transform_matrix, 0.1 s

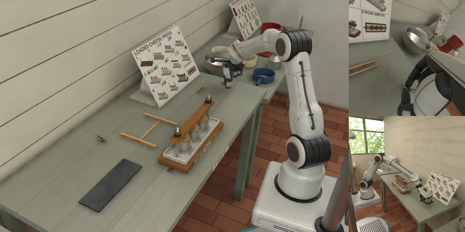R 507 -540 875, 1 -2 -100, 36 -93 2, 6, tips 24 46 154, 25 83 156, 9 64 89, -14 60 80, -31 59 72. Camera 95 1032 1772, 34 -75 -56, -91 -41 0
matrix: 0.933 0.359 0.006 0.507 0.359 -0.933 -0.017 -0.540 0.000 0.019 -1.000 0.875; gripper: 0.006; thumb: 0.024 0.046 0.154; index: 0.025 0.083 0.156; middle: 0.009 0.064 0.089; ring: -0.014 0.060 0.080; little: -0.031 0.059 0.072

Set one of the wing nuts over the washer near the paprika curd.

matrix: 0.927 0.375 0.006 0.506 0.375 -0.927 -0.016 -0.516 -0.001 0.017 -1.000 0.919; gripper: 0.000; thumb: 0.025 0.053 0.152; index: 0.026 0.077 0.154
